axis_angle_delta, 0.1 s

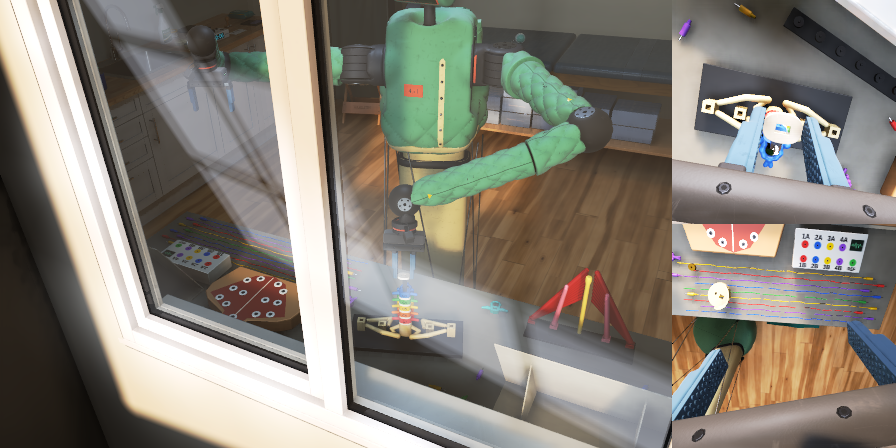R 444 -641 1391, 0 0 -100, 0 -100 0, 110. L 777 -7 1046, 28 1 -96, 3 -100 0, 34. Base. Camera 2169 185 2097, -82 -22 -53, -22 97 -7

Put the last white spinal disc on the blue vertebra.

right position: 0.0 0.0 0.0; rotation: -0.67 -0.74 0.09 0.1
left position: -1.0 -0.1 0.0; rotation: -0.11 -0.99 0.07 7.2; gripper: 0.0
base: 0.0 0.0 0.0
